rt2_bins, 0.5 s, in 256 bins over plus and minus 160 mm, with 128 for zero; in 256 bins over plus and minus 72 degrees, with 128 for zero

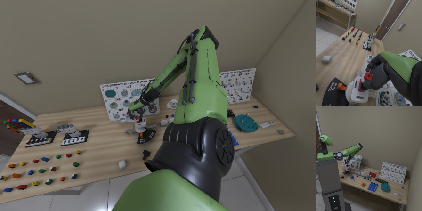R 409 -311 193, -3 11 -99, 87 50 3, 28, tips 14 25 124, 24 68 126, 6 68 125, -10 40 60. Base. Head -58 50. Camera 91 -66 756, 34 -54 -77, -85 -53 0

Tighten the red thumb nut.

0 128 128 129 121 127 143 171 129 129 128 128 128 128 128 128 128 128 128 131 128 128 128 128 128
